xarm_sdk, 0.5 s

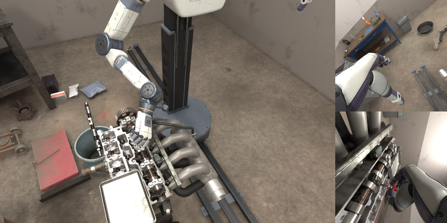R 435 -488 768, -2 -73 -68, 100 -3 0, 1, tips 17 34 106, 19 57 108, 7 44 71, -10 40 63, -21 40 57. L 625 -13 1258, 0 0 -100, -100 0 0, 96, tips 15 12 123, 21 -106 124, 4 -106 125, -13 -107 122, -28 -104 102. Base. Camera 920 -563 1474, -61 29 -74, 44 90 -1
right.set_servo_cartesian([434.9, -487.5, 767.6, 179.9, 47.3, 88.2])
right.set_gripper_position(7)
right.move_thumb(17.4, 34.4, 106.3)
right.move_index(18.5, 56.8, 107.6)
right.move_middle(6.7, 43.6, 70.6)
right.move_ring(-9.7, 40.4, 63.0)
right.move_little(-21.0, 39.6, 56.9)
left.set_servo_cartesian([625.0, -12.8, 1258.3, 180.0, 0.0, -90.0])
left.set_gripper_position(850)
left.move_thumb(15.0, 12.0, 123.1)
left.move_index(21.1, -105.6, 124.2)
left.move_middle(4.0, -106.2, 125.3)
left.move_ring(-12.6, -106.9, 121.5)
left.move_little(-28.2, -104.4, 102.2)
base.move(0.0, 0.0, 0.0)

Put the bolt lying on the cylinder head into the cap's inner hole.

right.set_servo_cartesian([434.0, -492.2, 760.6, 179.9, 47.3, 88.2])
right.set_gripper_position(0)
right.move_thumb(17.5, 35.2, 105.5)
right.move_index(18.5, 55.6, 107.7)
right.move_middle(6.6, 43.5, 70.8)
right.move_ring(-9.8, 40.5, 63.4)
right.move_little(-21.5, 39.8, 57.4)
left.set_servo_cartesian([624.9, -12.9, 1258.3, 180.0, 0.0, -90.0])
base.move(0.0, 0.1, 0.0)
